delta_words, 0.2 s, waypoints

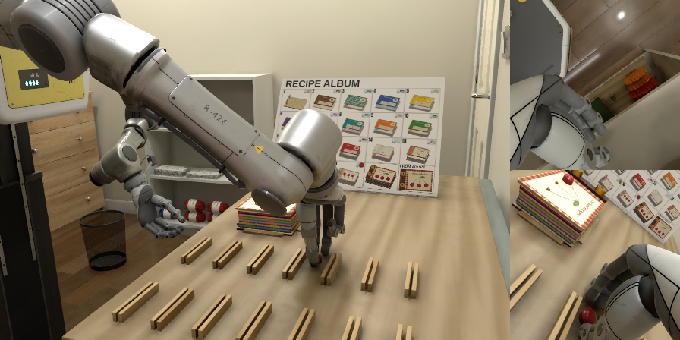R 91 330 717, 0 100 0, 37 0 93, 29, tips 15 28 134, 25 73 136, 7 74 136, -11 43 71. L -220 446 1173, 87 34 -35, 32 -94 -12, 14, tips 16 -36 134, 25 -66 136, 6 -66 135, -11 -67 131. Base. Camera 1198, -1 25 97, 100 4 0

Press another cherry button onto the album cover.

R down 1 tipnear 1 close 10t501504500i500496500m500494500r500500500 L right 0 tipaway 0 close 1t500500500m500500500 B500500500
